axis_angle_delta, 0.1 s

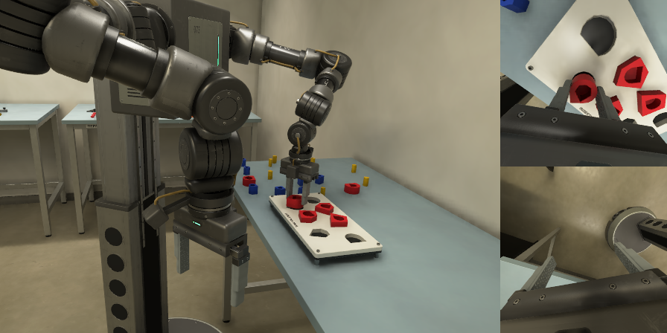R 346 -476 1007, 0 0 -100, -92 38 0, 110. L 385 127 916, 1 1 -100, 92 -40 0, 45. Base. Camera 538 -934 1357, -27 91 -31, 96 29 4

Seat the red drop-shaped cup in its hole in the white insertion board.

right position: 0.0 0.0 0.0
left position: 0.1 0.2 -0.5; gripper: 4.2
base: 0.0 0.0 0.0
